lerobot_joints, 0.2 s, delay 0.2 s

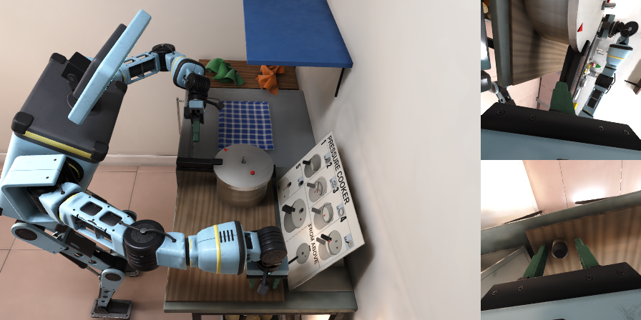R joints 123 37 -98 44 -84 89 -83, 660 -422 914, 0 0 -100, -100 0 0, 54. L joints 110 53 -74 119 -61 47 -124, 444 59 1035, 0 -87 -50, 0 -50 87, 0. Torso joints 380. Base. Camera 528 -940 1954, 5 70 -71, 100 -2 5
{"right_j1.pos": 123.2, "right_j2.pos": 37.1, "right_j3.pos": -98.2, "right_j4.pos": 44.4, "right_j5.pos": -83.7, "right_j6.pos": 88.6, "right_j7.pos": -83.2, "right_grip.pos": 49, "left_j1.pos": 110.1, "left_j2.pos": 53.3, "left_j3.pos": -74.2, "left_j4.pos": 119.4, "left_j5.pos": -60.8, "left_j6.pos": 46.6, "left_j7.pos": -124.3, "left_grip.pos": 0, "t1.pos": 380.1, "forward.pos": 0.0, "left.pos": 0.0, "turn_left.pos": 0.0}

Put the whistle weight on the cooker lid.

{"right_j1.pos": 123.2, "right_j2.pos": 37.2, "right_j3.pos": -98.2, "right_j4.pos": 44.4, "right_j5.pos": -83.7, "right_j6.pos": 88.5, "right_j7.pos": -83.2, "right_grip.pos": 10, "left_j1.pos": 110.1, "left_j2.pos": 53.3, "left_j3.pos": -74.2, "left_j4.pos": 119.4, "left_j5.pos": -60.8, "left_j6.pos": 46.6, "left_j7.pos": -124.3, "left_grip.pos": 0, "t1.pos": 380.1, "forward.pos": -0.1, "left.pos": 0.0, "turn_left.pos": 0.0}
